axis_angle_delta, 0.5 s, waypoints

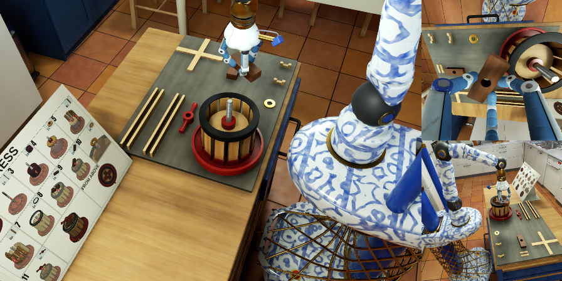R 413 -33 239, 0 -11 -99, 51 86 -9, 34, tips 0 -35 147, 15 11 144, -18 11 144. Base. Camera 205 748 938, 22 -58 -79, -94 -35 0

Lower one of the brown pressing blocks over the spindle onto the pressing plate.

position: -0.8 11.1 0.9; rotation: -0.08 0.15 0.99 29.3; gripper: 1.4; thumb: 0.0 2.2 -0.7; index: -1.1 -1.1 -0.7; middle: 1.0 -0.8 -0.6
base: 0.0 0.0 0.0
